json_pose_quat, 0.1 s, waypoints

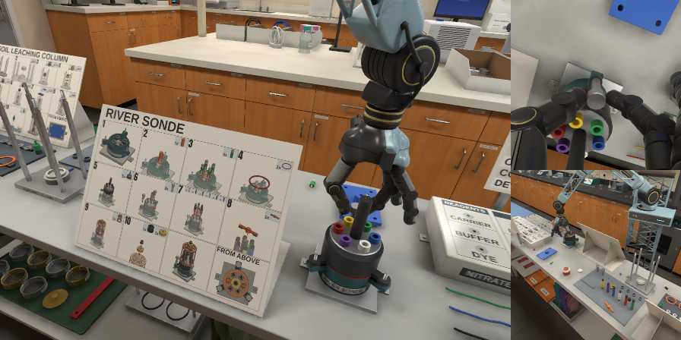R 496 -584 127, 0 -1 -100, 13 -99 1, 22, tips 0 -23 176, 30 97 176, 0 22 178, -30 96 175. Base. Camera 3 -413 480, 86 6 -51, 11 -99 6
{"arm": {"position": [0.496, -0.584, 0.127], "rotation": [0.003, 0.998, 0.066, 0.001], "gripper": 0.022, "thumb": [0.000, -0.023, 0.176], "index": [0.030, 0.097, 0.176], "middle": [0.000, 0.022, 0.178], "ring": [-0.030, 0.096, 0.175]}, "base": [0.000, 0.000, 0.000]}

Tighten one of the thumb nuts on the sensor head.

{"arm": {"position": [0.496, -0.585, 0.127], "rotation": [0.002, 0.998, 0.064, 0.000], "gripper": 0.023, "thumb": [0.000, -0.025, 0.175], "index": [0.030, 0.096, 0.176], "middle": [0.000, 0.023, 0.178], "ring": [-0.030, 0.095, 0.175]}}
